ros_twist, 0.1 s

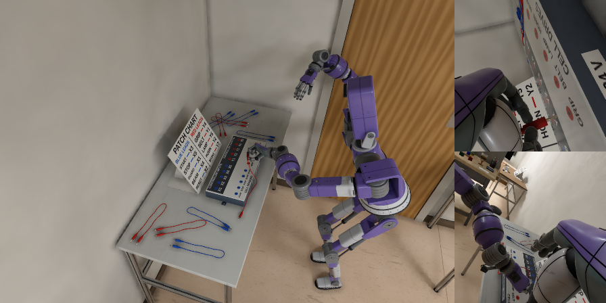R 292 -380 419, 16 21 -96, 58 77 27, 96, tips 15 -12 123, 21 106 124, 4 106 125, -13 107 122. L 597 -216 107, 89 19 -42, -21 98 0, 1, tips 18 -34 107, 19 -56 108, 6 -45 64, -10 -43 57. Base. Camera 667 1120 1466, 2 -71 -70, -100 -2 -1

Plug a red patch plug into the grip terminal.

right_twist: {linear: {x: 0.000, y: 0.000, z: 0.000}, angular: {x: 0.00, y: 0.00, z: 0.00}}
right_gripper: {position: 0.096}
right_thumb: {thumb_x: 0.000, thumb_y: 0.000, thumb_z: 0.000}
right_index: {index_x: 0.000, index_y: 0.000, index_z: 0.000}
right_middle: {middle_x: 0.000, middle_y: 0.000, middle_z: 0.000}
right_ring: {ring_x: 0.000, ring_y: 0.000, ring_z: 0.000}
left_twist: {linear: {x: -0.001, y: 0.001, z: -0.031}, angular: {x: 0.08, y: 0.03, z: 0.00}}
left_gripper: {position: 0.000}
left_thumb: {thumb_x: 0.000, thumb_y: 0.000, thumb_z: 0.000}
left_index: {index_x: 0.000, index_y: 0.000, index_z: 0.000}
left_middle: {middle_x: 0.000, middle_y: 0.000, middle_z: 0.000}
left_ring: {ring_x: 0.000, ring_y: 0.000, ring_z: 0.000}
cmd_vel: {linear: {x: 0.000, y: 0.000}, angular: {z: 0.00}}
